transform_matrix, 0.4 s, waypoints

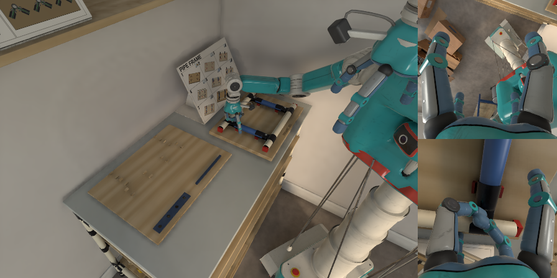R 257 -621 847, -3 6 -100, 100 -8 -4, 0, tips 0 -11 107, 76 0 122, 0 -15 95, -74 0 122. L 418 -17 1390, 0 0 -100, 0 -100 0, 126, tips 0 73 123, 73 0 123, 0 -73 123, -73 0 123. Base. Camera 770 129 1616, -33 -64 -70, -89 45 0
right matrix: 0.085 0.996 -0.034 0.257 0.995 -0.083 0.061 -0.621 0.058 -0.039 -0.998 0.847; gripper: 0.000; thumb: 0.000 -0.011 0.107; index: 0.076 0.000 0.122; middle: 0.000 -0.015 0.095; ring: -0.074 0.000 0.122
left matrix: 1.000 0.000 -0.004 0.418 0.000 -1.000 0.002 -0.017 -0.004 -0.002 -1.000 1.390; gripper: 0.126; thumb: 0.000 0.073 0.123; index: 0.073 0.000 0.123; middle: 0.000 -0.073 0.123; ring: -0.073 0.000 0.123
base: 0.000 0.000 0.000

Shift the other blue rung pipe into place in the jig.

right matrix: 0.299 0.954 -0.032 0.256 0.953 -0.297 0.065 -0.622 0.052 -0.050 -0.997 0.846; thumb: 0.000 -0.006 0.111; index: 0.096 0.000 0.109; middle: 0.000 0.002 0.111; ring: -0.096 0.000 0.108
left matrix: 1.000 0.000 -0.004 0.417 0.000 -1.000 0.002 -0.018 -0.004 -0.002 -1.000 1.390
